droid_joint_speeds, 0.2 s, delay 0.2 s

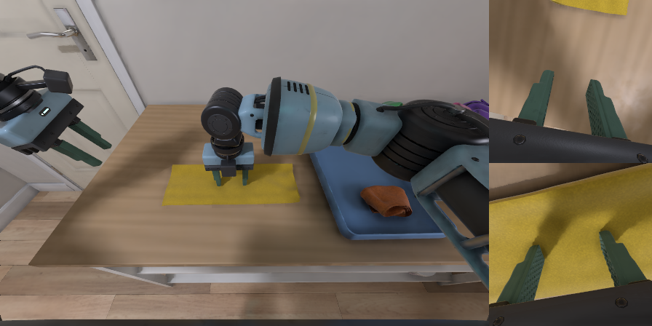R joints 126 7 -90 89 90 -90 80, 500 35 774, 0 0 -100, 3 -100 0, 60. L joints 140 70 -87 113 106 -87 -47, 491 317 893, 14 -26 -96, -99 0 -14, 36. Torso joints 246. Base. Head 0 49. Camera 239 0 1143, 66 0 -75, 0 -100 0

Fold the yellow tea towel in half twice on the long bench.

[0.00, 0.01, 0.00, 0.02, -0.02, 0.01, 0.01, 0.54, 0.00, 0.00, 0.00, 0.00, 0.00, 0.00, 0.00, 0.67, 0.000, 0.000, 0.000, 0.00, 0.00, 0.00]
